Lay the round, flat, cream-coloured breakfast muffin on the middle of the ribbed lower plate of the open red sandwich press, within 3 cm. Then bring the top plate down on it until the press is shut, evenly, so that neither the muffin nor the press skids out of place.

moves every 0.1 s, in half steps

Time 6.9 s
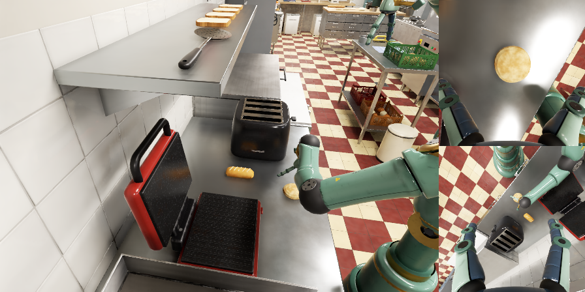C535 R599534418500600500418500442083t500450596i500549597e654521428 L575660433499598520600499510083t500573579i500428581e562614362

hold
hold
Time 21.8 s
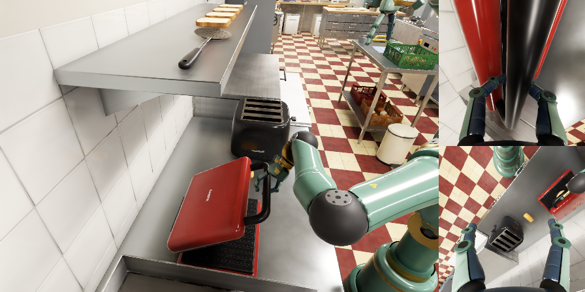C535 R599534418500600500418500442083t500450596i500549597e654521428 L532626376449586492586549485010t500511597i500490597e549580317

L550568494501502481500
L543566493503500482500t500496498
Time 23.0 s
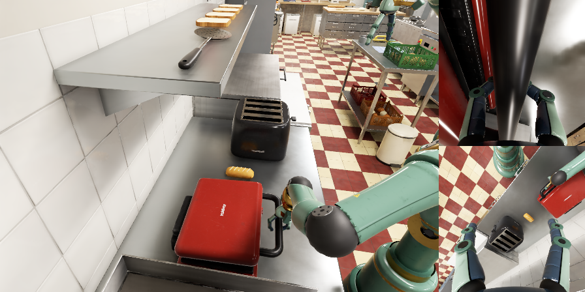C535 R599534418500600500418500442083t500450596i500549597e654521428 L545664375474597495596525484006t500507595i500490597e551593320

L499534497t500503501
L499530497
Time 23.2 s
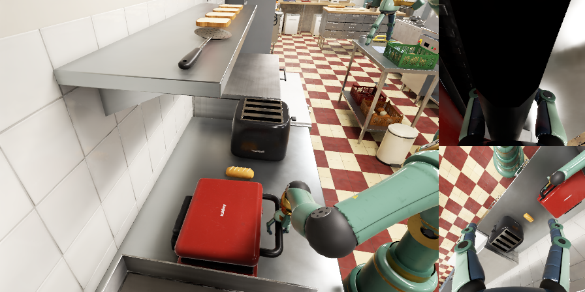C535 R599534418500600500418500442083t500450596i500549597e654521428 L544668374474597495596525484008t500509596i500490597e551595321

L499528497
L499524497
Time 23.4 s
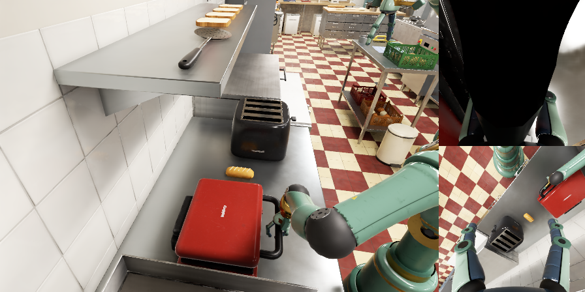C535 R599534418500600500418500442083t500450596i500549597e654521428 L544671374474597495596525484009t500510596i500490597e552597322

L498516499
L498510499
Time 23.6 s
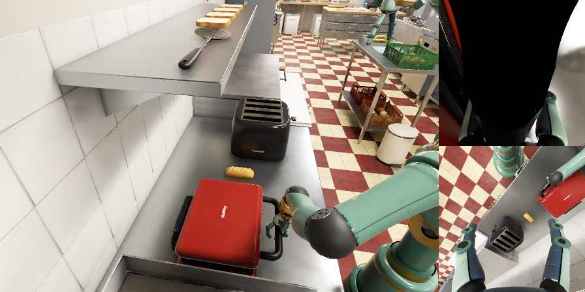C535 R600534418500600500418500442083t500450596i500549597e654521428 L544672374474596496596525484009t500510596i500490597e552598322

hold
hold
hold
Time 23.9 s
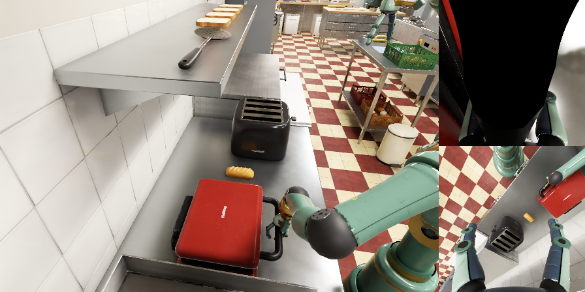C535 R599534418500600500418500442083t500450596i500549597e653522428 L544672374474596496595525484009t500510596i500490597e552598322

L501490498t500513500i500488500
L503474499t500517500i500484500
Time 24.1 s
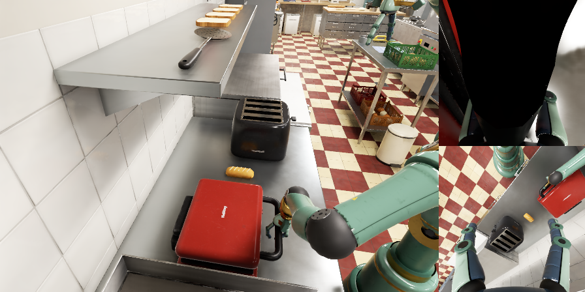C535 R599534418500600500418500442083t500450596i500549597e653522428 L544672374474596496595525484013t500512596i500488597e552597322

L509454499
L516438502t500507500
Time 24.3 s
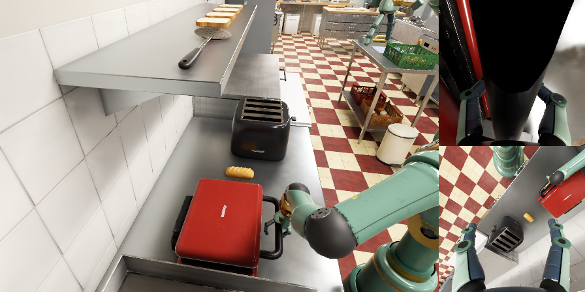C535 R599534418501600500418500442083t500450596i500549597e653521428 L544667374474597496596525484036t500524596i500477597e551595321

L521430502
L521430502
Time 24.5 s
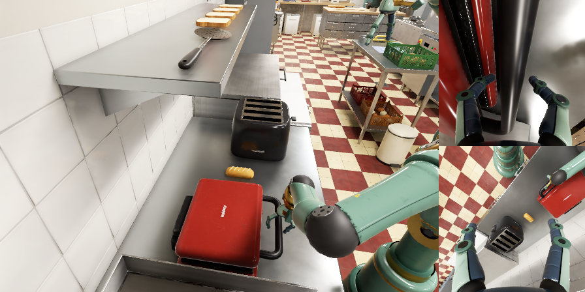C535 R599534418500600500418500442083t500450596i500549597e654521428 L546660375474597495596525484041t500526596i500475597e551592320

L523424502i500499500
L525420503t500506500i500494500
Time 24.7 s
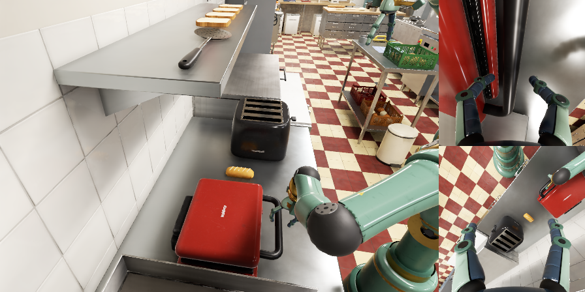C535 R599534418500600500418500442083t500450596i500549597e654521428 L548652375474597496596525484042t500527596i500474597e550589318

L523422502t500517500i500482500
L521430502t500522500i500478500
